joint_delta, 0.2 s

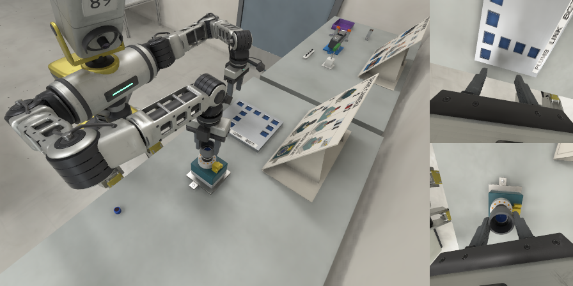R joints 109 7 -92 88 -72 91 -23, 398 40 142, 0 0 -100, 97 23 0, 47. L joints 112 92 -95 128 -81 103 -143, 293 368 107, 0 0 -100, 0 -100 0, 58. Torso joints 343. Base. Camera 637 -310 665, -34 55 -76, 82 57 5

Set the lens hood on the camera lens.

R511496484499511486683497 L500500500499500500499500
